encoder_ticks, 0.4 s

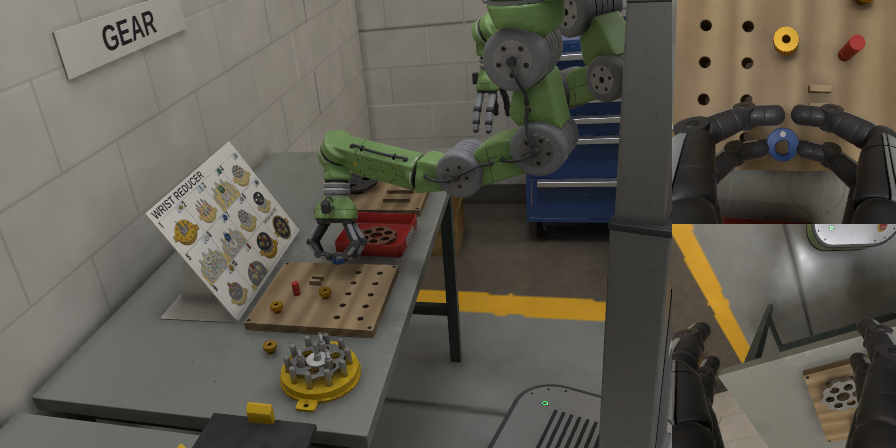R joints 31 -38 94 62 105 165 -16, 377 -372 144, 0 0 -100, 0 100 0, 126, tips 18 -74 147, 18 74 147, -18 74 147, -18 -74 147. L joints 1 -13 68 44 103 133 -39, 475 319 36, -14 45 -88, 96 29 0, 4, tips 19 13 127, 18 -7 126, -18 -21 130, -18 20 130. Torso joints 762. Base. Camera -321 1328 761, 55 -71 -44, -82 -55 -14
2397,1617,3123,2750,3243,3923,1870,126,18,-74,147,18,74,147,-18,74,147,-18,-74,147,2062,1899,2820,2551,3222,3562,1603,4,19,13,127,18,-7,126,-18,-21,130,-18,20,130,762,0,0,2048

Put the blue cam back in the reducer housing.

2397,1617,3123,2750,3243,3923,1870,126,18,-74,147,18,74,147,-18,74,147,-18,-74,147,2150,1809,2948,2581,3181,3600,1463,4,19,13,127,18,-7,126,-18,-9,125,-18,8,126,762,0,0,2048
